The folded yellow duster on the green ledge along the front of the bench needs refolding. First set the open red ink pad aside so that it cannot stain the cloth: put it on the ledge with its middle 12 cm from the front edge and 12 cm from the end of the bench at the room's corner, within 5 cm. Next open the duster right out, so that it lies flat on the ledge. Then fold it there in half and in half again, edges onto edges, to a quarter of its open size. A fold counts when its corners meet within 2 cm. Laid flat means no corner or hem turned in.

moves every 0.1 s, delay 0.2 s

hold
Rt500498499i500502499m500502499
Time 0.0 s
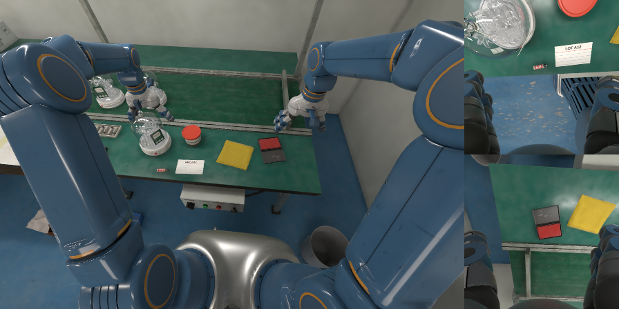C555 R554609354500600500401500511115t500428616i515570617m485570617e560525282 L425622379500600500599500489115t500572616i515429617m485429617e431540307

Rt500493496i500508496m500508496
Rt500486490i500515491m500515491
Rt500483486i500518487m500518487
Rt500485487i500515488m500515488
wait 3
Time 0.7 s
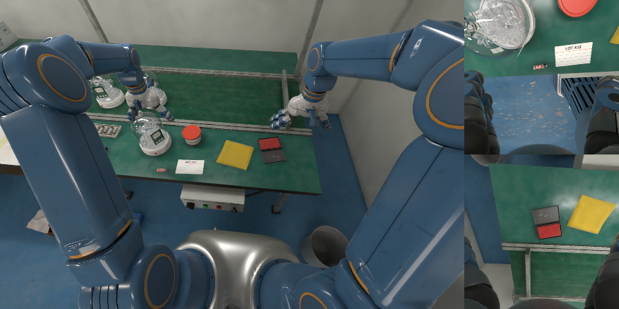C555 R554609354500600500401500511115t500412603i515588606m485588606e560525282 L425622379500600500599500489115t500572616i515429617m485429617e431540307

R500501501t500500501i500500499m500500499
R499507506500499500500t500505506i500494505m500494505
R497514513500497500500t500511510i500489509m500489509
R496524522500496500500t500511510i500489509m500489509
R495532529500495500500t500511509i500489508m500489508
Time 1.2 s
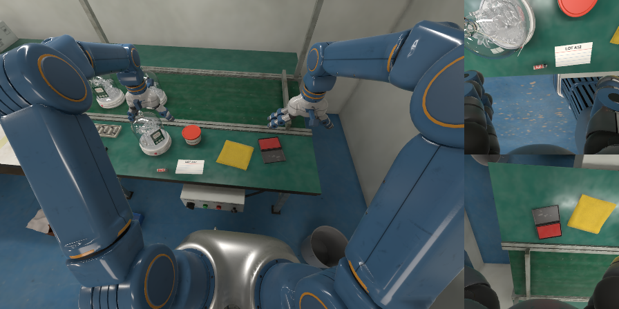C555 R554611356500600500400500509115t500411603i515588605m485588605e560527286 L425622379500600500599500489115t500572616i515429617m485429617e431540307

R495537533500494500500t500503502i500498501m500498501
R494539536501493500500t500510506i500492504m500492504
R493540537501493500500t500503502i500496502m500496502 L500499499
R494541536501493500500
R494543535501493500500
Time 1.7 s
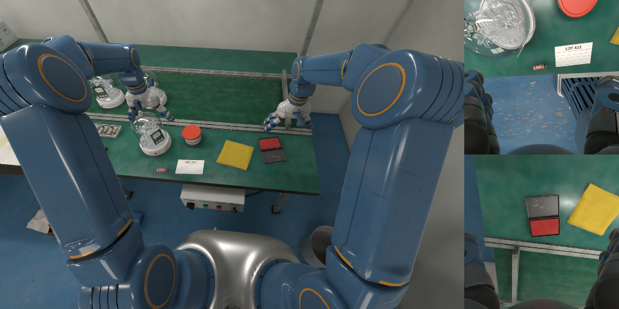C555 R551630373500600499400500498115t500423612i515577613m485577613e556544306 L425622379500600500599500489115t500572616i515429617m485429617e431540307

R495544533501493500500
R496546526501494500500
R497547519
R498544510
R499539503
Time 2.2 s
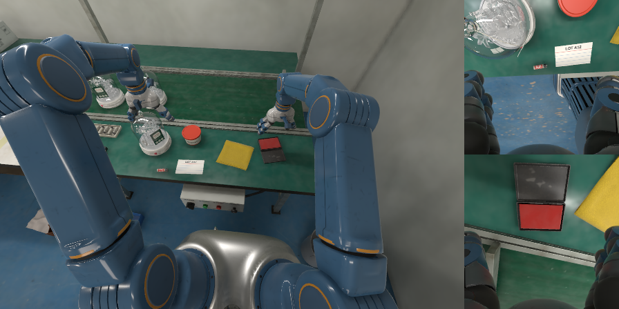C555 R548655390499600499401499487115t500424613i515575615m485575615e552572320 L425622379500600500599500489115t500572616i515429617m485429617e431540306

R500531501
R500524500
R500513500
R500503500
hold
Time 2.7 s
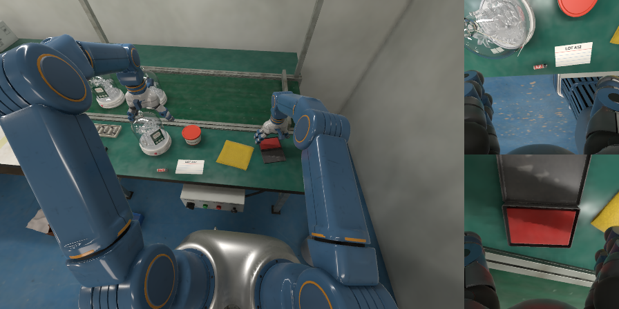C555 R548673392500600500401500487115t500424613i515575615m485575615e552583323 L425622379500600500599500489115t500572616i515429617m485429617e431540306

hold
hold
hold
R500510499500499500500
R500520499
R501523499
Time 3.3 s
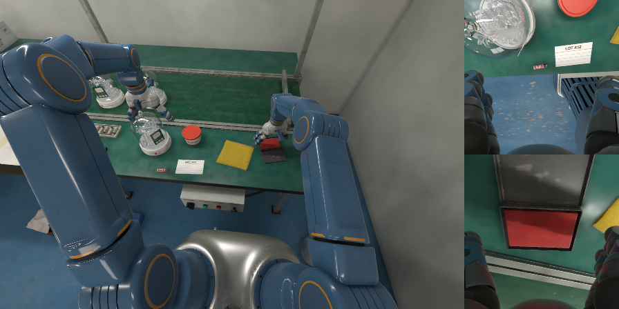C555 R548673392500600500401500486115t500424613i515575615m485575615e552584323 L425622379500600500599500489115t500572616i515429617m485429617e431540307

R501520500
R500511500
R500503500
hold
hold
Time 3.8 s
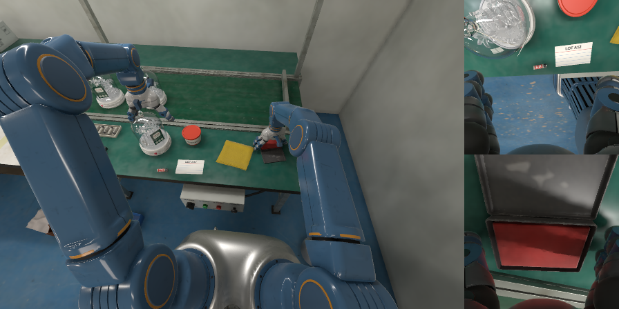C555 R548683392500600500401500486115t500424613i515575615m485575615e551592324 L425622379500600500599500489115t500572616i515429617m485429617e431540307

hold
R500501499
R500504499
R500506500
R500505500500499500500
R500505500
R500506499
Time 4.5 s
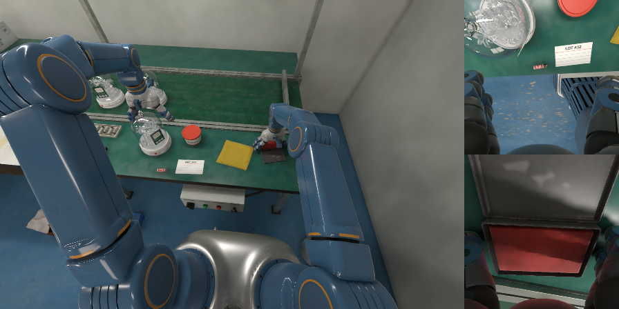C555 R548685392500600500401500485115t500424613i515575615m485575615e551593324 L425622379500600500599500489115t500572616i515429617m485429617e431540307

R500499499
hold
hold
hold
hold
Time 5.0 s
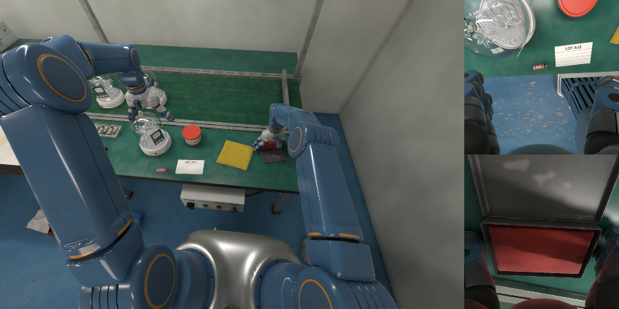C555 R548685392499600500401499485115t500423613i515575614m485575614e551593324 L425622379500600500599500489115t500572616i515429617m485429617e431540306

hold
hold
R500501500t500501500
R500502500
hold
Ri500499501
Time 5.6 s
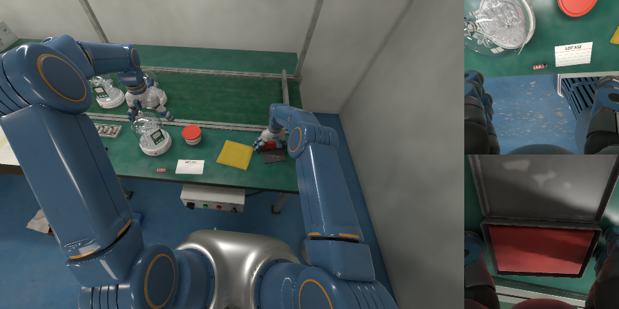C555 R548685392500600500401500485115t500424613i515575614m485575614e551594324 L425622379500600500599500489115t500572616i515429617m485429617e431540307

R500502499t500502501m500499501
Rt500507504i500494503m500494503
hold
Rt500505503i500495502m500495502
Rt500502501i500498501m500498501
Rt500501501
Rt500506503i500494503m500494503
Rt500510505i500491504m500491504
R500503499499501499500t500515507i500487506m500487506
R500503499t500515506i500487505m500487505
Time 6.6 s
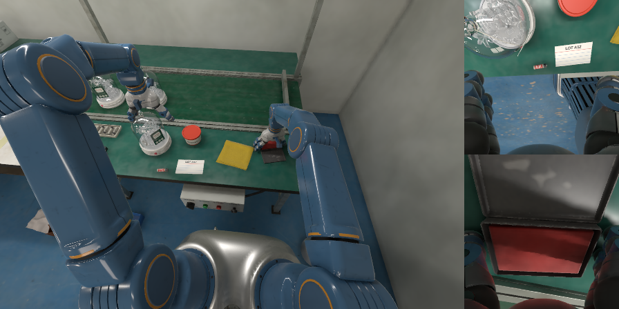C555 R548685392500600500401500485115t500427615i515573616m485573616e551593324 L425622379500600500599500489115t500572616i515429617m485429617e431540307

R500503499t500514504i500488504m500488504
Rt500508502i500492502m500492502
Rt500503501i500496501m500496501
Rt500501501i500498501m500497501
Rt500502501i500497501
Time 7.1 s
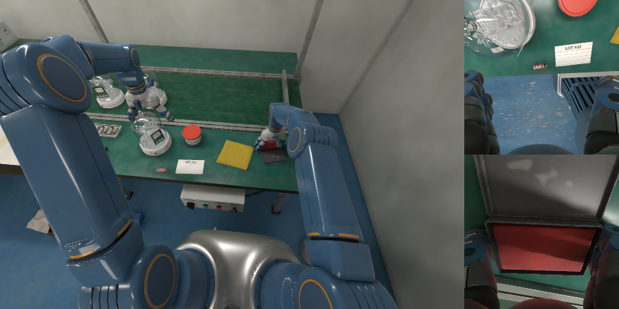C555 R548684392500600500401500486112t500433617i516568618m485568618e551594324 L425622379500600500599500489115t500572616i515429617m485429617e431540307

hold
hold
hold
R501502499
R501501499
hold
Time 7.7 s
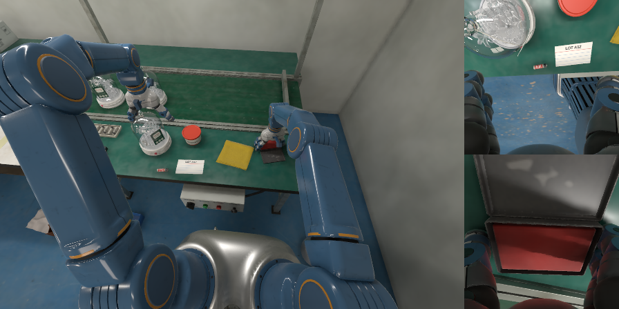C555 R548684392500600500401500486113t500432617i516568618m485568618e551594324 L425622379500600500599500489115t500572616i515429617m485429617e431540307

hold
Ri500498501
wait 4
R500500499
R500498499
hold
hold
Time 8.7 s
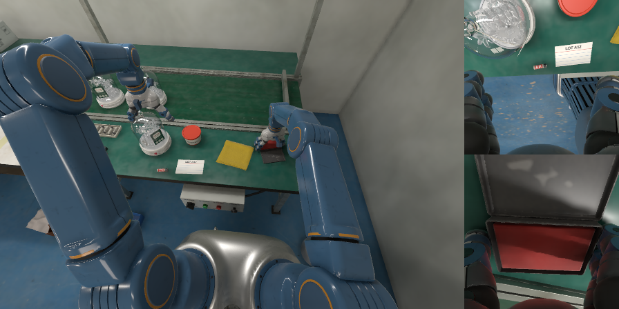C555 R548684392500600499401500486113t500432617i515568618m485568618e551593324 L425622379500600500599500489115t500572616i515429617m485429617e431540307

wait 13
Rt500501500i500499500m500499500
Rt500499500i500499500m500499500
Ri500501500m500501500
Rt500498500i500502500m500502500
Rt500498499i500503499m500503499
Rt500498499i500503499m500503499
hold
Rt500498499i500502499m500502499
Rt500497498i500502499m500502499
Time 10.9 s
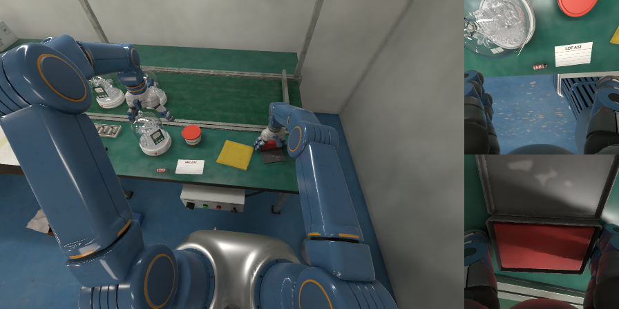C555 R548684392500600499401500486115t500429616i515571617m485571617e551593324 L425622379500600500599500489115t500572616i515429617m485429617e431540307

Rm500502499
Ri500502499
Rt500498499
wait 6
Rt500505502i500494501m500494501
Rt500512502i500488501m500488501
hold
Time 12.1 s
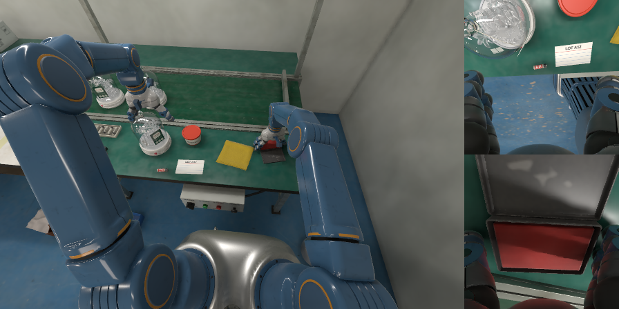C555 R548684392500600499401500486115t500426615i515572616m485572617e551593324 L425622379500600500599500489115t500572616i515429617m485429617e431540307

Rt500511500i500488500m500488500
Rt500504501i500500501m500500501
Rt500505503i500496502m500497502
Rt500510505i500492503m500493503
Rt500511504i500489503m500489503
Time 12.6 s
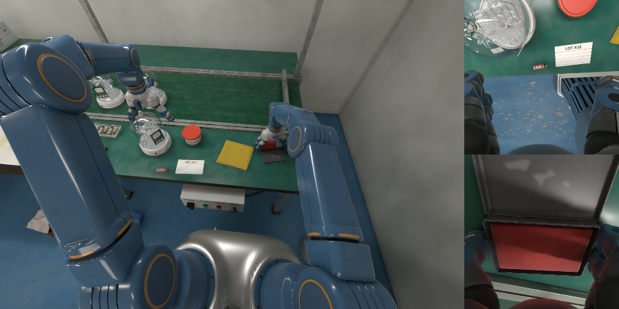C555 R548684392500600499401500486108t500434616i515565617m485565617e551593324 L425622379500600500599500489115t500572616i515429617m485429617e431540307

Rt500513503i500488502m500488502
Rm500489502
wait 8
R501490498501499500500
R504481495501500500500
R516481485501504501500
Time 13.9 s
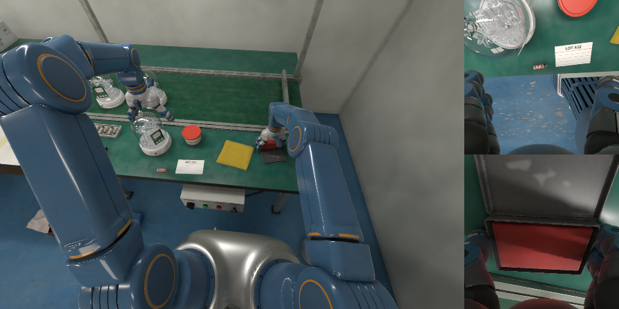C555 R548683391501600499401501486105t500435617i515563618m485563618e551590324 L425622379500600500599500489115t500572616i515429617m485429617e431540307

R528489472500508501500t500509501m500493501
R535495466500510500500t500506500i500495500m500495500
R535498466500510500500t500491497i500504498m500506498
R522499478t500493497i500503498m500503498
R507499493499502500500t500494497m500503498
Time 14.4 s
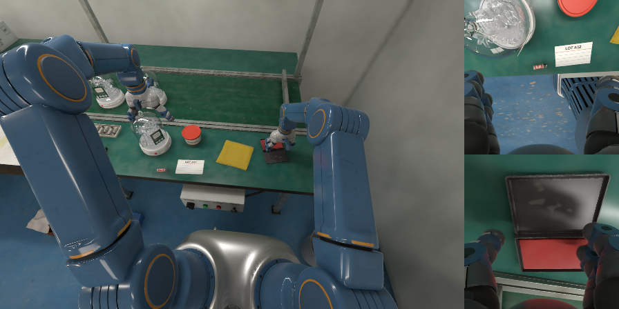C555 R561677379500600501400500497081t500449619i516552619m485552620e561571319 L425622379500600500599500489115t500572616i515429617m485429617e431540307

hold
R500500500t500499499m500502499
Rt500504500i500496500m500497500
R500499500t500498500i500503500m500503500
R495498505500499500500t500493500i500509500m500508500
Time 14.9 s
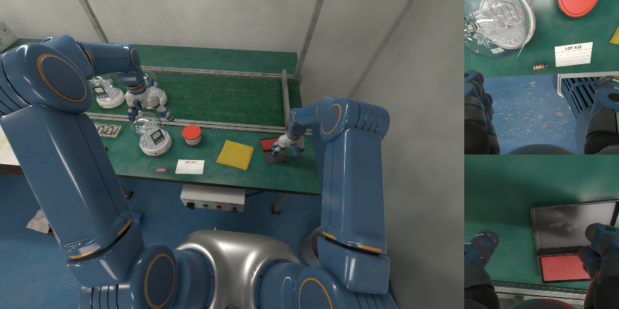C555 R565677376500600500400500501091t500442616i515555618m485556618e563570318 L425622379500600500599500489115t500572616i515429617m485429617e431540306

R488498511500497500500t500486500i500515500m500514500
R484497516500496500500t500483497i500518497m500518497
R481497519500495500500t500486495i500515496m500515496
R480498519500494500500
R481500519500494500500
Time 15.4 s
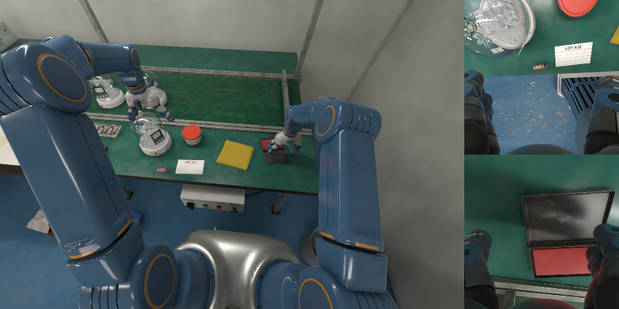C555 R560676381500600500400500496115t500429616i515569617m485570617e559575320 L425622379500600500599500489115t500572616i515429617m485429617e431540307

R485502516500495500500
R489503512500495500500
R493501507
R497500503
hold
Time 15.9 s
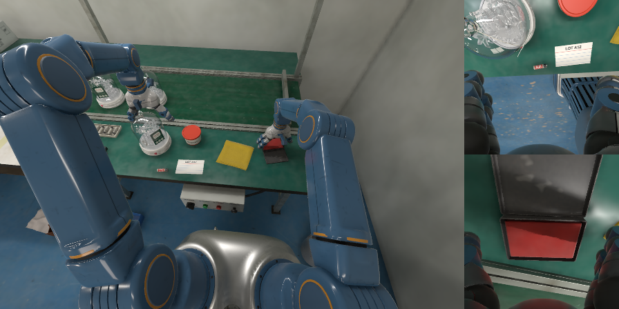C555 R551677390500600500401500486115t500423612i515576614m485576614e554584323 L425622379500600500599500489115t500572616i515429617m485429617e431540306

hold
R500508499
R500516500
R500517500500499500500
R500513500
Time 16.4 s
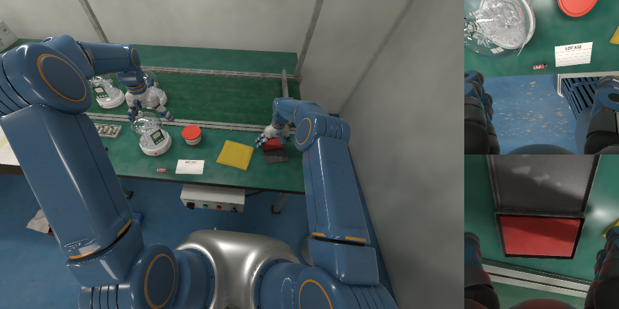C555 R551679390500600500401500486115t500423612i515576614m485576614e553587323 L425622379500600500599500489115t500572616i515429617m485429617e431540307

R500507499
hold
hold
hold
Rt500502502i500496502m500493503
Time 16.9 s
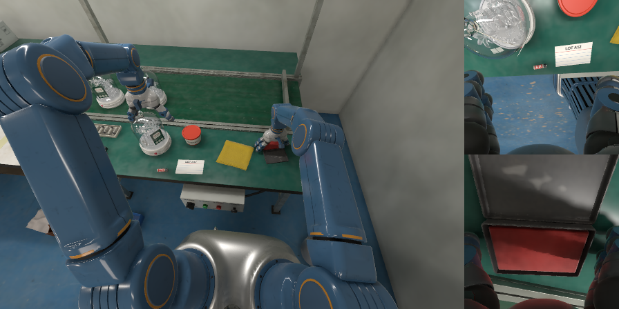C555 R551684390500600500401500485115t500423612i515576614m485576614e553590323 L425622379500600500599500489115t500572616i515429617m485429617e431540307

Rt500507504i500490503m500487503
Rt500511504i500487503m500485503
Rt500512503i500489502
Rt500511501i500488501m500490500
Rt500502501i500498501m500499501
Rt500505503i500497502m500495502
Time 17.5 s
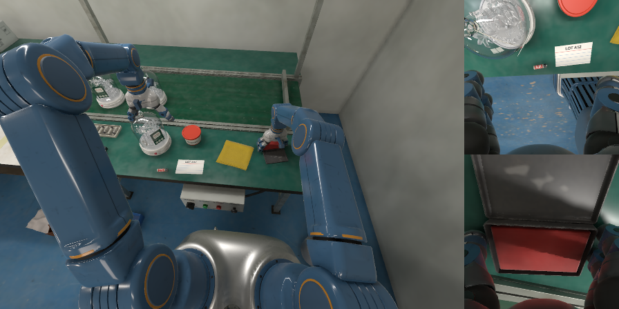C555 R551684390500600500401500485109t500432616i515564617m485563617e553590323 L425622379500600500599500489115t500572616i515429617m485429617e431540307

Rt500510505i500493503m500491503
R500500500t500513504i500491502m500489502
Ri500491502m500489502
Rt500512503
hold
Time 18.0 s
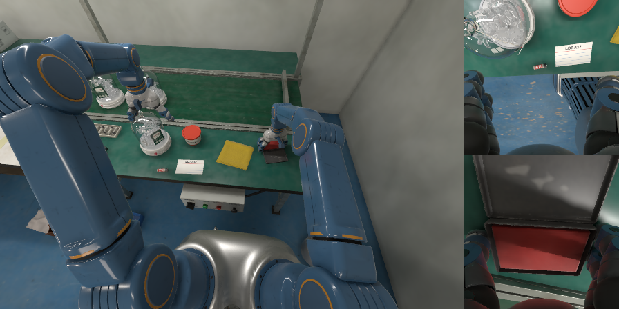C555 R551684390501600500401501485106t500434617i516562618m485562618e553590324 L425622379500600500599500489115t500572616i515429617m485429617e431540307

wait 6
R500494499
R502488497
R509488491501503501500
R516492484500505501500
R522496478500506500500
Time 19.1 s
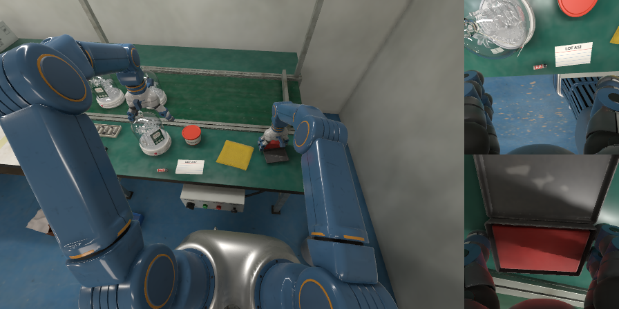C555 R552680388500600500401500487106t500434617i515562618m485562618e555585323 L425622379500600500599500489115t500572616i515429617m485429617e431540306

R524498476500507500500
R524499475500508500500
R524499476500508500500
R522499477499507500500
R519499479499506500500
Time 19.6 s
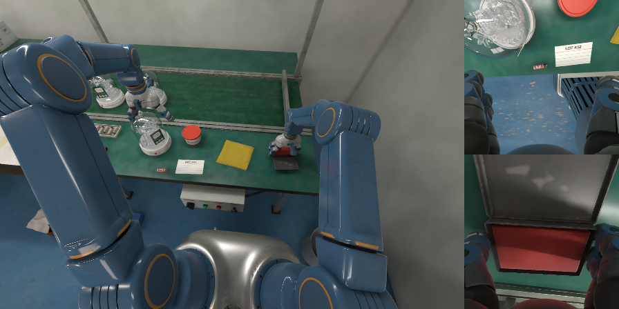C555 R565679376500600501400500501106t500434617i515562618m485562618e564573319 L425622379500600500599500489115t500572616i515429617m485429617e431540307

R517501482500506500500
R515502485500505500500
R511505489500503500500
R507507493
R503508496
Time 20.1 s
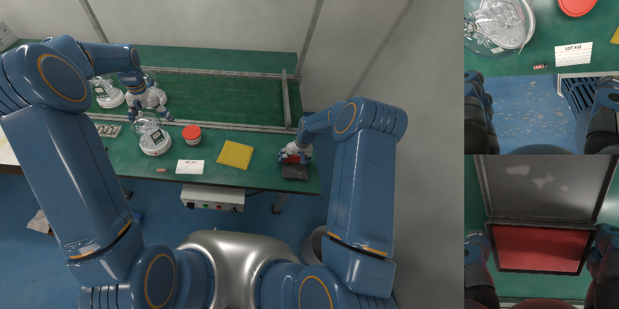C555 R574681367500600500401500510106t500434617i515562618m485562618e569568316 L425622379500600500599500489115t500572616i515429617m485429617e431540307

R500507499
R500504500
hold
hold
Rt500508502i500494501m500491501
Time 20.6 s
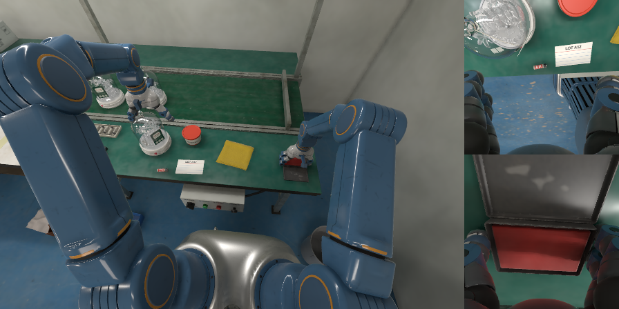C555 R574684366500600500401500511106t500434617i515562618m485562618e570570316 L425622379500600500599500489115t500572616i515429617m485429617e431540307

Rt500503501i500498501m500497501
Rt500499500i500501500m500501500
Rt500499500i500501500m500501500
Rt500498500i500502500m500502500
Ri500502500m500502500
Rt500494498i500507499m500508499
Rt500491495i500509497m500510497
R499500500t500491495i500508497
Rt500496497i500505497
Rt500499499
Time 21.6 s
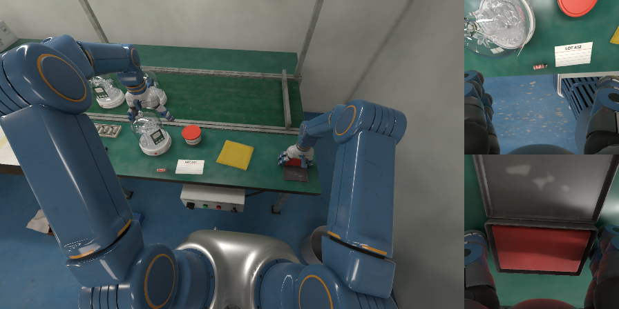C555 R574684366500600500401500510115t500426614i515571617m485571617e570570316 L425622379500600500599500489115t500572616i515429617m485429617e431540307

Ri500502499m500502499
hold
hold
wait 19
R500495499e498495501 L500495499e500496500
R500487499e498487501 L500487499e500488500
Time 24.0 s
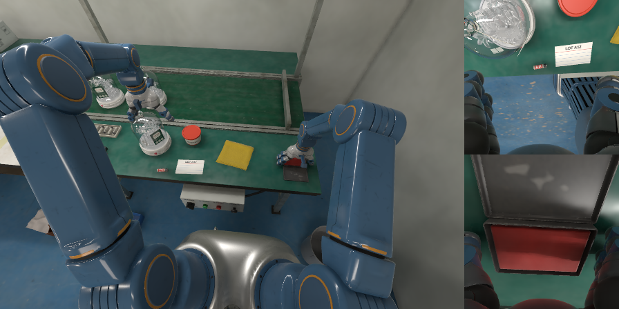C555 R574684366500600500401500510115t500424612i515575615m485575615e570570316 L425622379500600500599500489115t500572616i515429617m485429617e431540307

R500479500e499480500 L500480500e500481500
R501475500e500477499 L500475500e500478499
R501475500e500477499 L500475499e500478499
R500478499e500478499 L500477499e500479499
R499480499e500480500 L500480500e500480500
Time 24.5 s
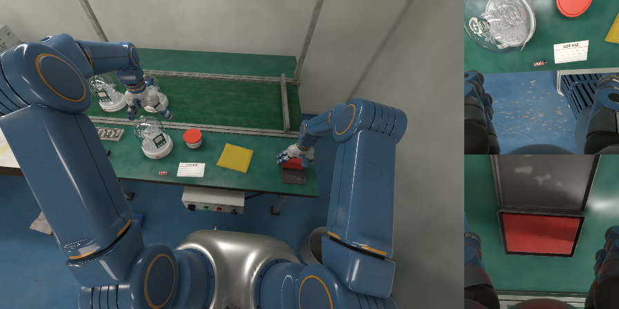C555 R574682366500600500401500510115t500424612i515575615m485575615e569569316 L425620379500600500599500489115t500572616i515429617m485429617e431539306

R500480500e500480500 L500480500e500480501
R500481500e500481501 L500481500e500480501
R500486499e500485502 L500486499e500481502
L500494499
R500499500
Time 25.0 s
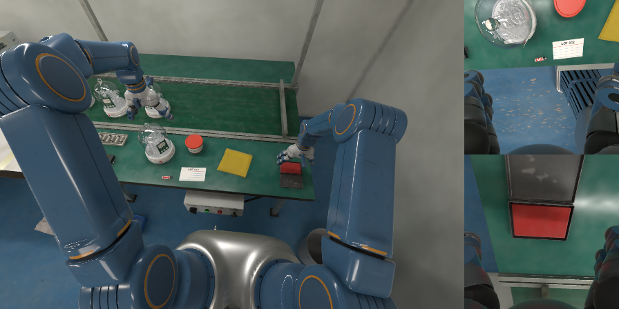C555 R574684366500600500401500510115t500424612i515575615m485575615e569570316 L425622379500600500599500489115t500572616i515429617m485429617e431540307

hold
hold
hold
hold
hold
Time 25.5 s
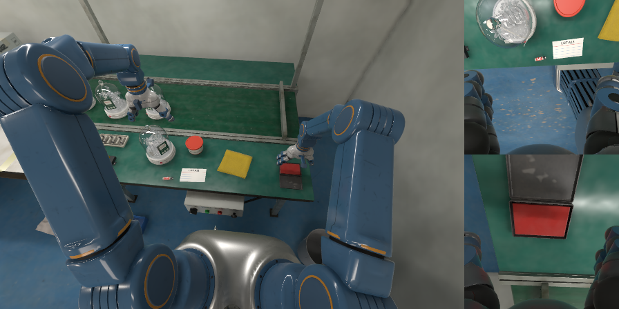C555 R574684366500600500401500510115t500424612i515575615m485575615e569570316 L425622379500600500599500489115t500572616i515429617m485429617e431540307

hold
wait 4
R500498494500503500500 L509506497501501500500t500499500i500502500m500502500
R499496488500506500500 L520513495502502500500t500493500i500507500m500507500
R499496486500512500500 L532520493502503499500t500488500i500512500m500512500
R499498485500519500500 L542527491503503499500t500488500i500511500m500511500
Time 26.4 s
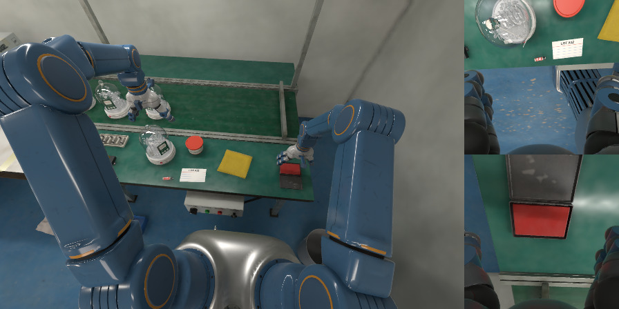C555 R574684364500600500401500514115t500424612i515575615m485575615e569568315 L427624378500600501599500488115t500571616i515430618m485430618e432539306

R499499484500523500500 L548532490504504499500t500489499i500511499m500511499
R499499482500524500500 L550533489504504499500t500489500i500511500m500511500
R499499478500525500500 L550534488504504499500t500489500i500511500m500511500
R499498477500525500500 L551534488504505499500t500498500i500502500m500502500
R498498477500525500500 L551534488504505499500t500490500i500507500m500507500
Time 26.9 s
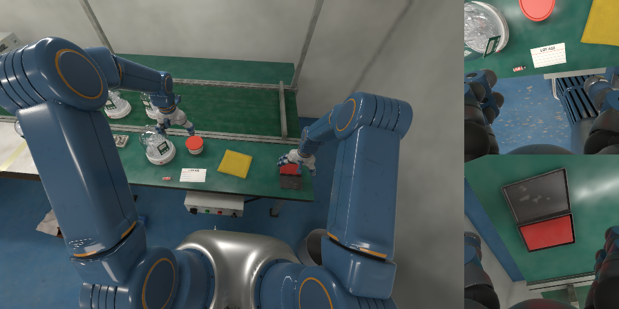C555 R573683355500600500413500550115t500424612i515575615m485575615e566562314 L452641373502600507598500482086t500555616i515447617m485447617e442539309

R498499477500524500500 L551533489504504499500t500497500i500503500m500503500
R499499477500524500500 L550533489505504499500t500496500i500504500m500504500
R498499478500525500500 L550534489505504499500t500495500i500505500m500505500
R498499477500525500500 L550534489504505499500t500487498i500511499m500511499
R499499477500524500500 L549535491504505499500t500498500i500502500m500502500
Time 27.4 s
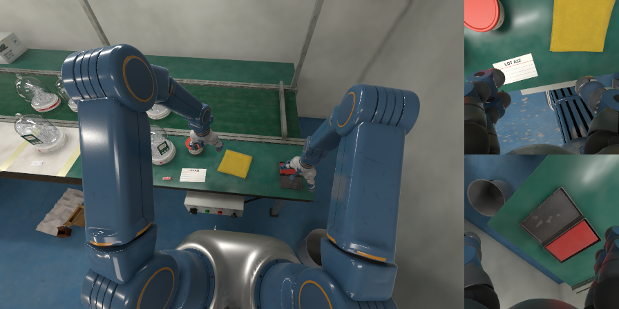C555 R573682343500600500446500584115t500424612i515575615m485575615e563557312 L480660366504599514596500473073t500548616i515453618m485453618e462545316

R499499478500524500500 L540540500503503499500t500503500i500499500m500499500
R498499479500524500500 L529545509502502499500t500506500
R498499481499521500500 L516545517
R498499483499518501500 L506540521e503542517
R498499486500515500500 L501532519501500500500e497536514
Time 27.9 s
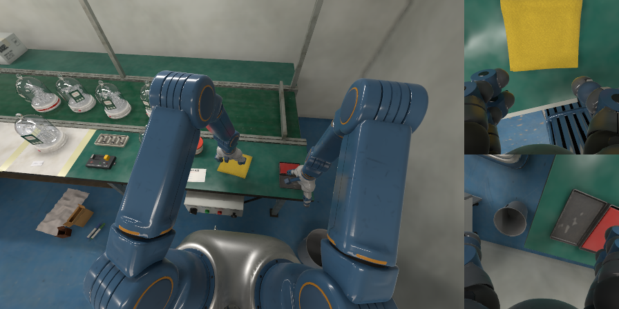C555 R571682331500600500490500600115t500424612i515575615m485575615e562553310 L501682366507598519594500467068t500546616i515456618m485456618e480564324

R499499489500511500500 L501523514
R500499494500506500500 L500512508
hold
hold
hold
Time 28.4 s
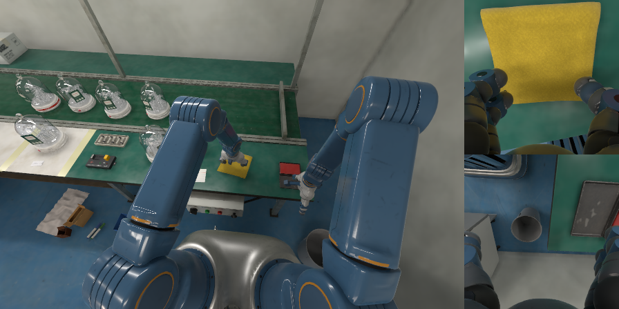C555 R571682325500600500512500599115t500424612i515575615m485575615e563552309 L502696374507598519594500467069t500547616i515455618m485455618e480576328

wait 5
Rt500500501
Rt500501502i500498501m500499501 L500500500
Rt500503503i500497502m500497502
Rt500505503i500496503m500496503
Ri500496502m500496502
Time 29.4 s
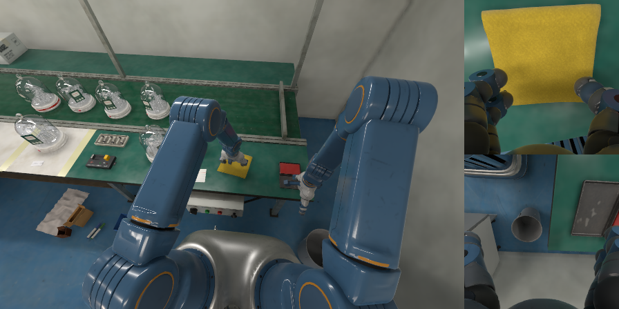C555 R571682325500600500511500599115t500424613i515574615m485575615e563552309 L502696374507598520594500467069t500547616i515455618m485455618e480576328

hold
hold
Rm500499500
hold
L500504501501500501500
L501510503501499503500
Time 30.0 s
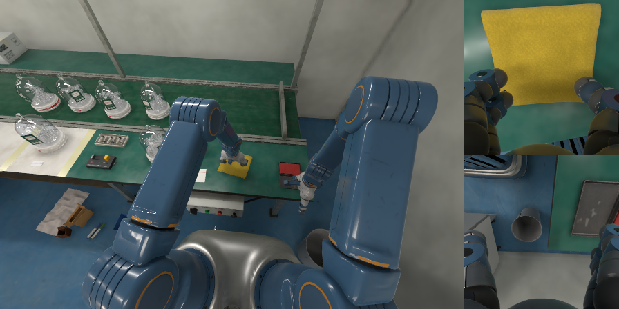C555 R571682325500600500511500599115t500428615i515570617m485570617e563552309 L502696374507598520594500467069t500547616i515455618m485455618e480576328

L501514504501499504500
L501515503501499503500
L500513501
L500510500
L500506500
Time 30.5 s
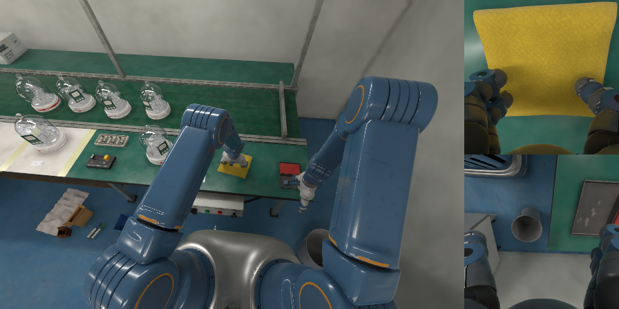C555 R571682325500600500511500599115t500428615i515570617m485570617e563552309 L503703376502598521595505468069t500547616i515455618m485455618e485583328

hold
hold
L510500497
L522500494
L530500492
